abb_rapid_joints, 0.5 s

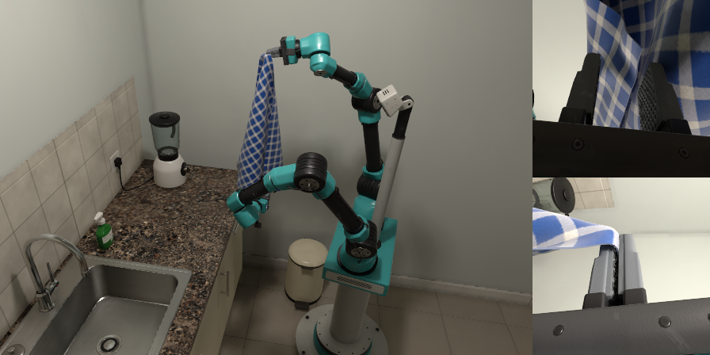R joints -60 23 57 -65 60 -42, 508 70 1675, 96 18 -23, 23 4 97, 2. L joints 10 22 112 64 80 46, 470 177 1084, -2 -99 -10, 100 -2 0, 36. Camera 13 1561 2135, 26 -80 -55, -94 -34 5
T_ROB_R: MoveAbsJ [-60.1,22.7,57.3,-64.7,60.3,-42.5], vmax, fine, tool0;
T_ROB_R: g_MoveTo 1.9;
T_ROB_L: MoveAbsJ [10.1,22.4,111.7,63.6,79.6,46.2], vmax, fine, tool0;
T_ROB_L: g_MoveTo 35.6;

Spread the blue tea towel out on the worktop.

T_ROB_R: MoveAbsJ [-60.1,22.7,57.4,-64.8,60.2,-42.4], vmax, fine, tool0;
T_ROB_R: g_MoveTo 0.0;
T_ROB_L: MoveAbsJ [9.0,22.8,112.2,64.4,78.6,45.8], vmax, fine, tool0;
